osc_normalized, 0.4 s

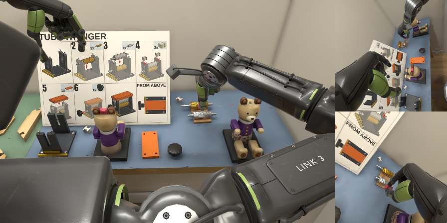R 474 -329 108, 5 -4 -100, 100 -2 5, 0, tips 15 35 124, 16 56 126, 7 45 63, -10 42 56, -22 42 51. L 390 1 321, 0 0 -100, -57 82 0, 43, tips 15 -7 124, 15 -86 125, 6 -43 74, -10 -41 65, -21 -39 60. Camera -109 -205 546, 78 -3 -62, -4 -100 0

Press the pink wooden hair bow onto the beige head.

[-0.032, -0.042, 0.249, 0.004, -0.002, -0.021, 1.00, 0.000, 0.000, 0.000, 0.000, 0.000, 0.000, 0.000, 0.000, 0.000, 0.000, 0.000, 0.000, 0.000, 0.000, 0.000, 0.000, 0.000, 0.000, 0.000, 0.000, 0.000, 0.11, 0.000, 0.000, 0.000, 0.000, 0.000, 0.000, 0.000, 0.000, 0.000, 0.000, 0.000, 0.000, 0.000, 0.000, 0.000]
